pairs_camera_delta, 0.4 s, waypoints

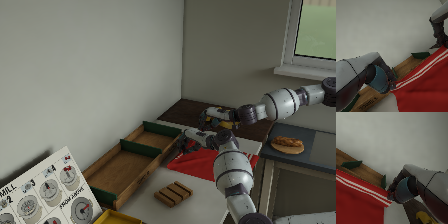R 178 81 1933, -50 63 59, -71 -69 14, 0, tips 21 47 154, 30 63 155, 5 64 155. L 74 170 1728, -47 61 63, 66 72 -20, 0, tips 20 -45 154, 30 -61 154, 6 -61 155. Base. Camera 1803, 1 -91 -41

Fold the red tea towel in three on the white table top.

R: position x=+39 y=+34 z=-6 rotation rx=-0.2 ry=+0.1 rz=-0.3 thumb thumb_x=+1 thumb_y=+20 thumb_z=-7 index index_x=-1 index_y=-12 index_z=-5 middle middle_x=+1 middle_y=-6 middle_z=-3 | L: position x=+39 y=+33 z=-6 rotation rx=-0.3 ry=+0.1 rz=-0.2 thumb thumb_x=+3 thumb_y=-17 thumb_z=-5 index index_x=-1 index_y=+10 index_z=-4 middle middle_x=+0 middle_y=+5 middle_z=-3
